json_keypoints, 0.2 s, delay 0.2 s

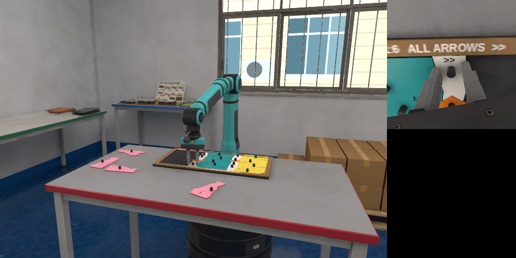R 600 -76 27, -1 0 -100, 20 -98 0, 29. Base. Camera 1852 340 477, -93 -31 -21, -31 95 0
{"arm": {"points": [600.4, -76.1, 147.3, 594.7, -52.2, 27.3, 604.6, -99.7, 27.2]}, "base": [0.0, 0.0, 0.000]}

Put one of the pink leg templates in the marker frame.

{"arm": {"points": [600.6, -77.7, 165.0, 594.9, -53.8, 45.1, 604.8, -101.3, 45.0]}}
